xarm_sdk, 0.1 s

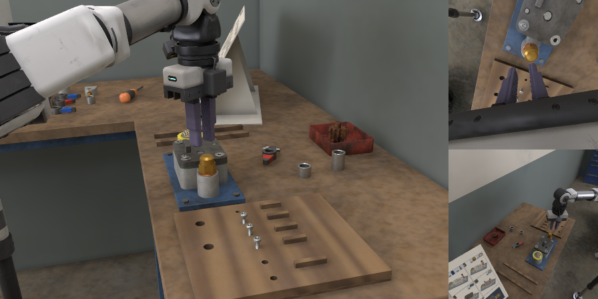R 531 -97 125, 0 1 -100, 82 57 0, 20. Base. Camera 400 -822 383, 21 91 -36, 97 -24 -3
arm.set_servo_cartesian([530.9, -97.2, 124.7, 179.8, -0.3, 124.7])
arm.set_gripper_position(153)
base.move(0.0, 0.0, 0.0)

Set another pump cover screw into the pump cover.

arm.set_servo_cartesian([547.0, -142.1, 120.7, 180.1, 0.1, 142.7])
base.move(0.1, 0.0, 0.0)
